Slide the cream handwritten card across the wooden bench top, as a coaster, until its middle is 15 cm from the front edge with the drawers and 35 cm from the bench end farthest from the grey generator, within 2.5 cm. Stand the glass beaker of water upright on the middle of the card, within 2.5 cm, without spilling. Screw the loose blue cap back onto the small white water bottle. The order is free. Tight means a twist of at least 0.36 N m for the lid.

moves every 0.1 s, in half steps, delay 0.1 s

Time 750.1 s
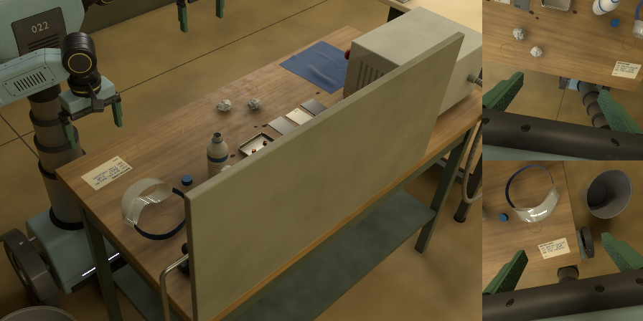C543 R419708491501600500426500433110e348676479 L476686581500600501425501434110e457630653

hold
L501500502
L505500507500498500500
L510502515498494501500
L516504526497490500500
L520506535497486500500e496512532
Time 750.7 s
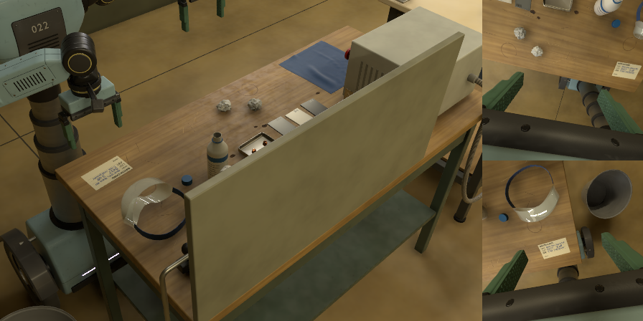C543 R419708491501600500426500433110e348676479 L477686583500600500426500432110e457631654

L523510543496482501500e494516539
L526516550497480502500e497526547
L527522555495478503500e499536550
L525530556493476505500e500542554
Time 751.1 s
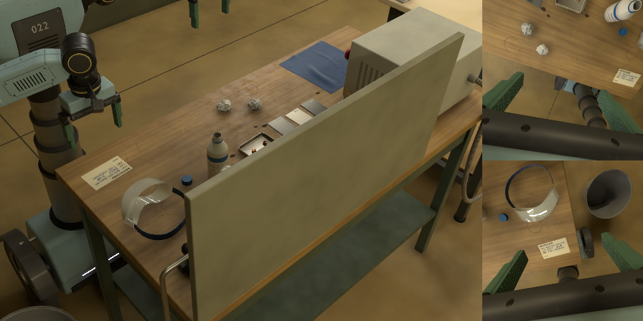C543 R419708491501600500426500433110e348677479 L482689592500600497436498423110e456636663

L521538556495476506500e501550553
L514546551494476509500e502560550
L509558543494478512500
L502566530495482513500
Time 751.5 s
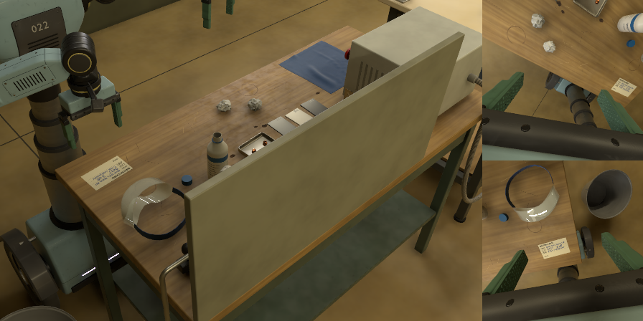C543 R419708491501600500426500433110e348676479 L486697604495600491451490413110e456647675

L494570516493486515500e513580528
L486574500493488515500e519592516
L476576483496494515500e524594500
L468572466496498515500e528590487
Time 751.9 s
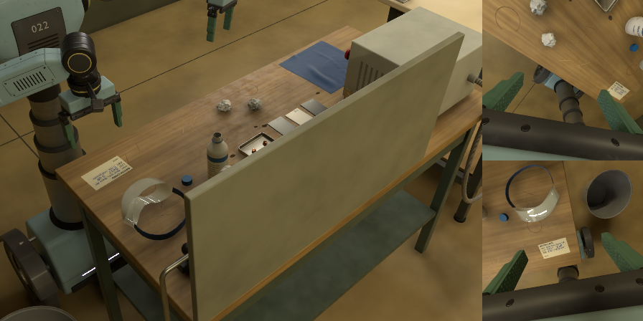C543 R419708491501600500426500433110e348676479 L485712607486598485463480409110e458665682

L462566451497504512500
L454560439498508511500e534576458
L448552431500512507500e534568448
L446540425501516502500e535554436
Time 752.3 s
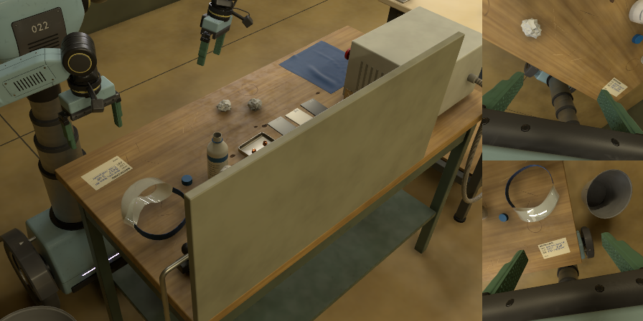C543 R419708491501600500426500433110e348676479 L476727597476595483463475411110e465684676

L446532425502518499500e533542430
L446524428502520496500e531528426
L447516432503522493500e528516423
L449510438505522489500e526504420
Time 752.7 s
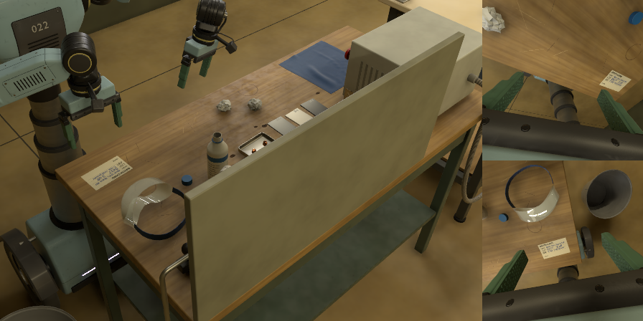C543 R419708491501600500426500433110e348676479 L465734580474596488451476416110e473694661

L453506445505520487500e522496420
L459504453504518485500e517488431
L465502461503516483500e513482439
L471498467503516483500e510478441
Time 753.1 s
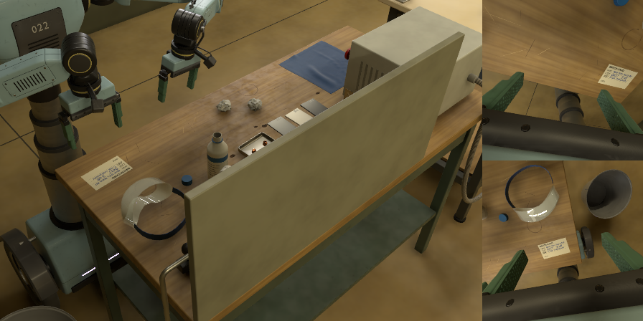C543 R419708491501600500426500433110e348676479 L455736568483598495436485424110e478693644

L477498475504514485500e507482451
L483498480502510486500e504482460
L487498485502508489500e502484469
L490498490501506492500e500482473
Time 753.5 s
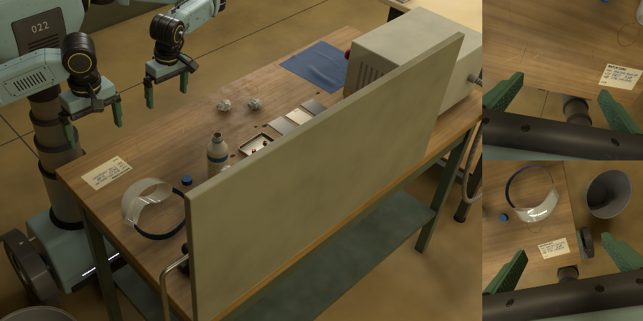C543 R419708491501600500426500433110e348676479 L450736562495600499428496431110e479689633

L493500493501504494500
L498500497500502497500
hold
hold
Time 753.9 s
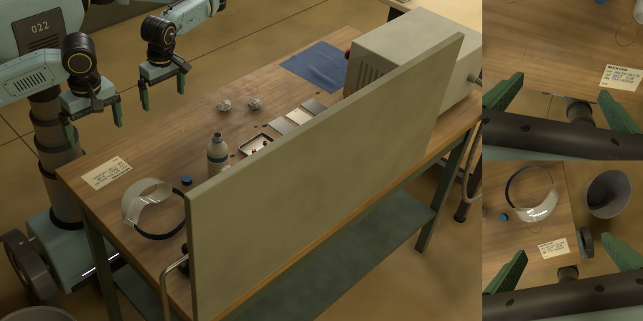C543 R419708491501600500426500433110e348676479 L448736560500600500425500433110e480687629

L489506491500496500460
L474514481500490500460
L456528465500482500460
L437540454500476500460
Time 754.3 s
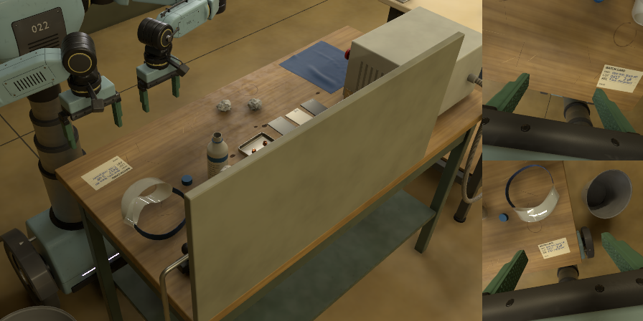C543 R419708491501600500426500433110e348676479 L446737558500600500428500431088e479687625

L426548445500470500460
L420550439500468500460
L417552439500468500460
L415552440500468500470e455532407
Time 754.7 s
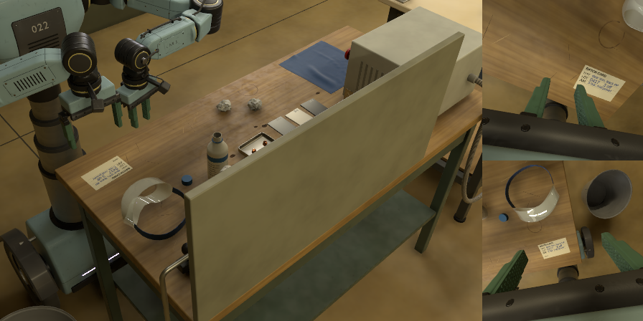C543 R419708491501600500426500433110e348676479 L431747547500600500444500417030e475694607

L418552441500466500500
L422554443500466500500
L439556455500474500500
L458556469498484501500
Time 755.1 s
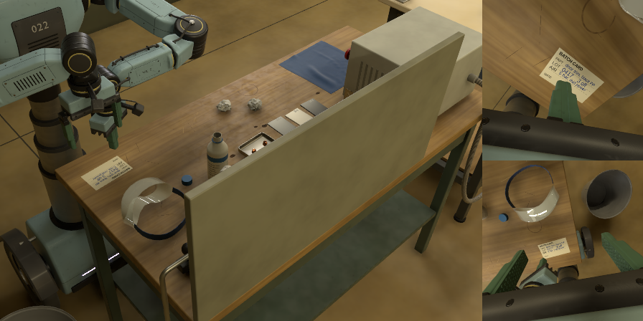C543 R419708491501600500426500433110e348676479 L413759533500600501467501406000e464702587

L478546484498492501500
L493532493
L499516498
hold
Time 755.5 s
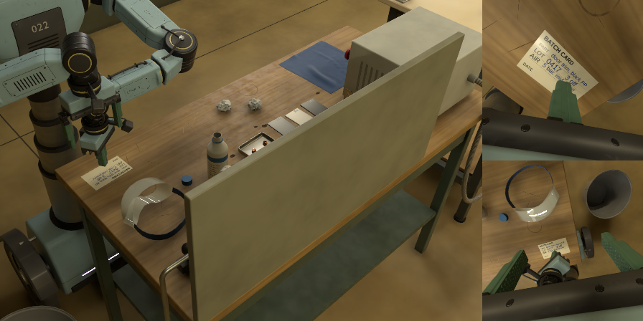C543 R419708491501600500426500433110e348676479 L407769529500600500474500403000e459709583

hold
L500500500
L500502500
L497508500
L497516500
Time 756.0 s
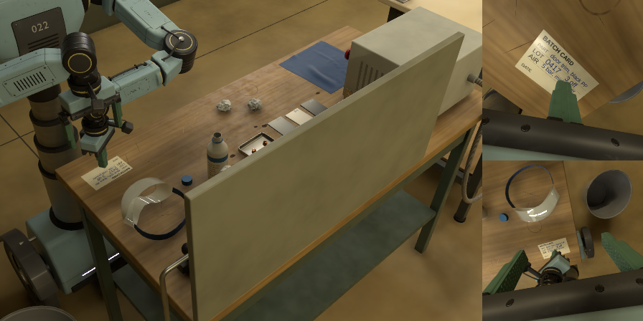C543 R419708491501600500426500433110e348676479 L407769529500600500474500403000e458710583

L496526501
L494534499
L494534499
L498530501
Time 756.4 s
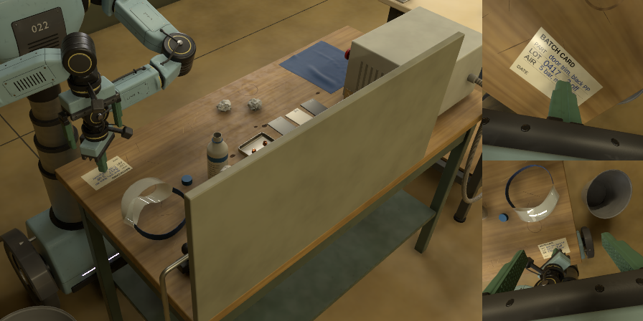C543 R419708491501600500426500433110e348676479 L406775529500600500474500403000e457712583

L500520500e499502498
L500514500
hold
hold
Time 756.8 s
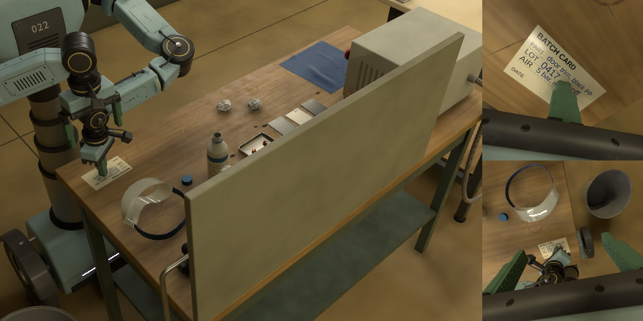C543 R419708491501600500426500433110e348677479 L405778529500600500474500403000e457713582

L505514504
L513514508
L527514517
L541514527
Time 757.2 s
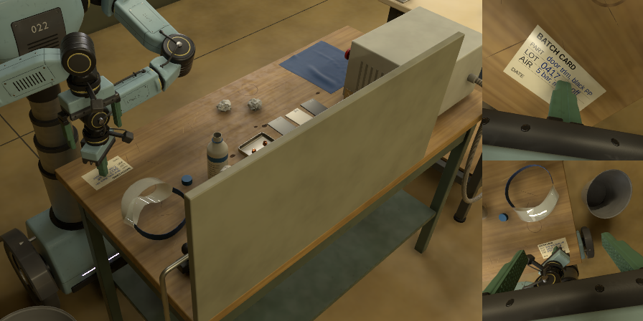C543 R419708491501600500426501433110e348677479 L406777529500600499474499404000e457713583

L549516534
L552516534
L553516536
L554516535
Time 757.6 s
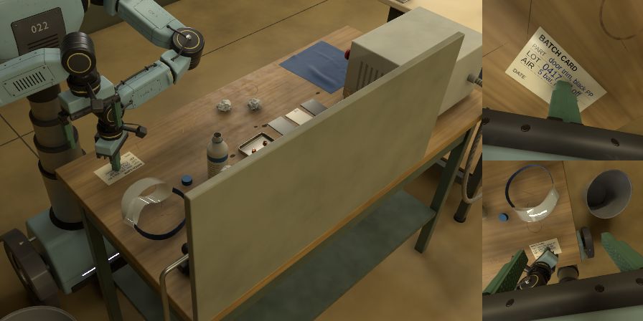C543 R419708491501600500426501433110e348677479 L415777535499600499474498404000e463712591

L556516536
L556516536e524490544
L553516536e523488543
L554516535
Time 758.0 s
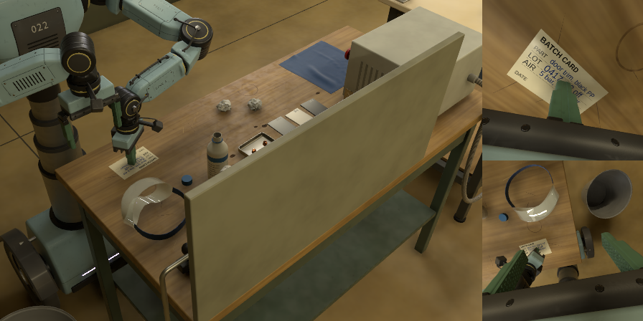C543 R419708491501600500426501433110e348676479 L425777541499600499473498404000e469710601

L555516539
L556516536
L554516538
L554516538
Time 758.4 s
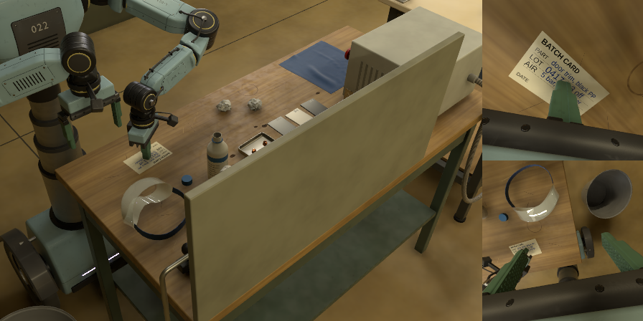C543 R419708491501600500426501433110e348677479 L435777547500600499473499404000e473707610

L553516536502500499500
L554516538
L554516538e509488543
L554516538e508488541
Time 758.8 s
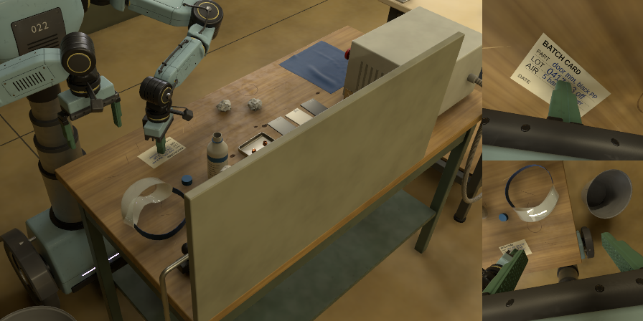C543 R419708491501600500426501433110e348676479 L446778555500600499473499404000e476704622

L554516538e506490543
L554516538
L551516533
L546516533
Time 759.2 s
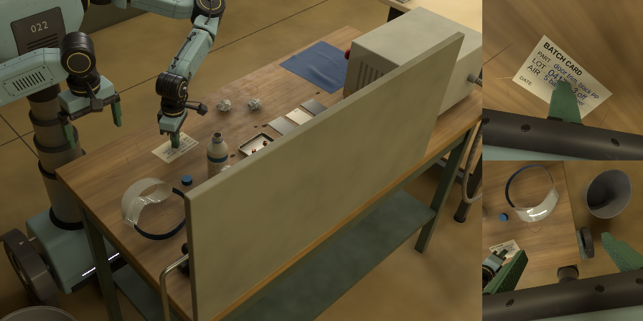C543 R419708491501600500426501433110e348676479 L456778561500600499473499404000e477701631

L533516526502498499500
L522516521
L514516512
hold
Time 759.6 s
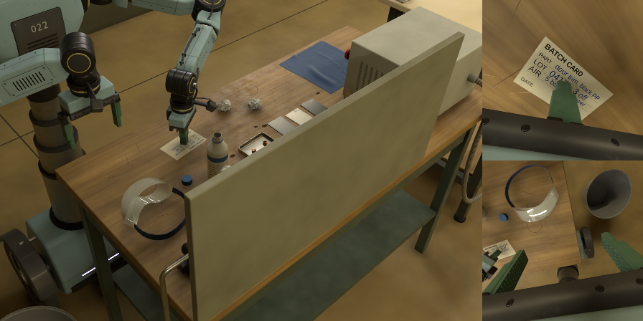C543 R419708491501600500426501433110e348676479 L460778564500600498473498404000e477701634

hold
L506508508
L505498507
L499480496
L492462479500498500540
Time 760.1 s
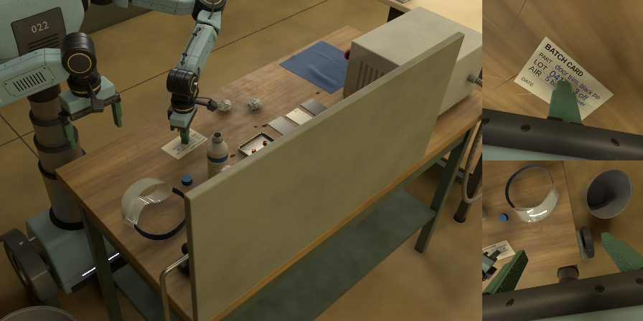C543 R419708491501600500426500433110e348676479 L461778564500600499474499403000e477700635

L484460457500486500540
L482470437500474500540
L485480417503466500539e495500417
L491488405501460502500e488502408
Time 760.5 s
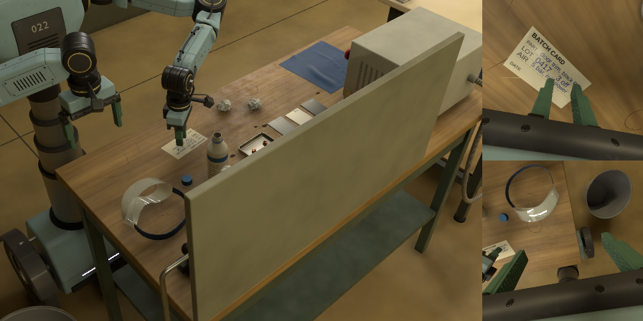C543 R419708491501600500426500433110e348676479 L458770553500600500487500401041e477699622

L508490401500458500500e482504410
L523492405500460500500e478504417
L533492415500464500500e477504430
L538492429499468498500e479498444
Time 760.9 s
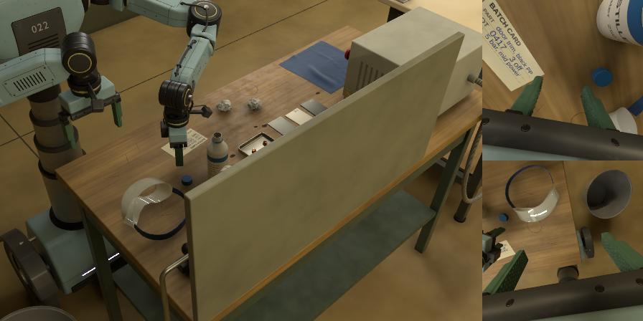C543 R419708491501600500426500433110e348676479 L460768535500600501515501401058e474700607

L533496449499478498500
L522498469497486500500
L511500487
hold
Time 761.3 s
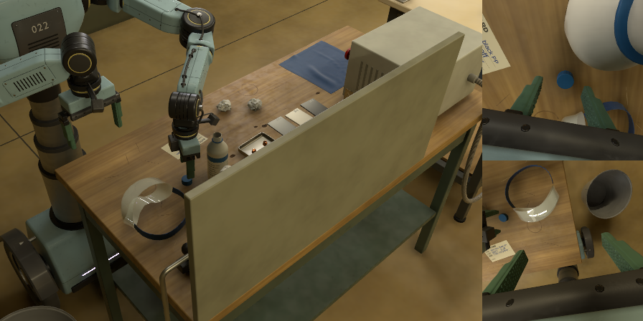C543 R419708491501600500426500433110e348676479 L466766523500600500532500405058e471700597

L503500500
hold
L500502500
L497508500
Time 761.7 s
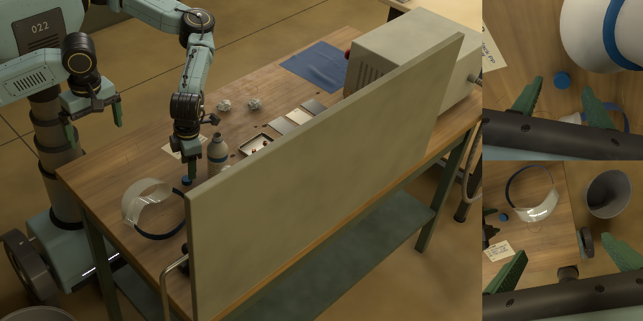C543 R419708491501600500426500433110e348676479 L467766523500600499533499406058e471700597

L496516498
L495526496
L494534495
L495536496
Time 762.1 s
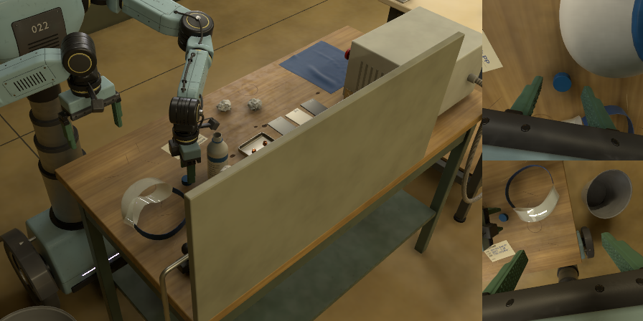C543 R419708491501600500426500433110e348676479 L466771522500600499533499406058e470702596

L499532498
L500520500
L500512500
L500506500
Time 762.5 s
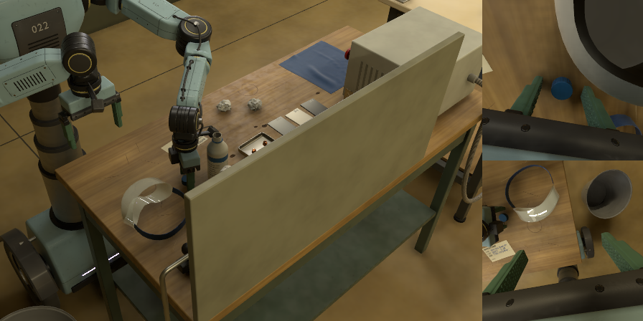C543 R419708491501600500426500433110e348676479 L466776522500600499533499406058e468705595

hold
hold
L500500500502500499460
L500500500502500499460
L500500500500500500460
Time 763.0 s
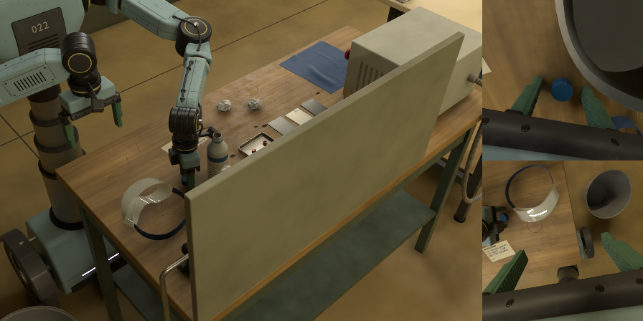C543 R419708491501600500426500433110e348676479 L466777522500600500533500406054e468706595

L500500500500500500460
L500500500
hold
hold
hold
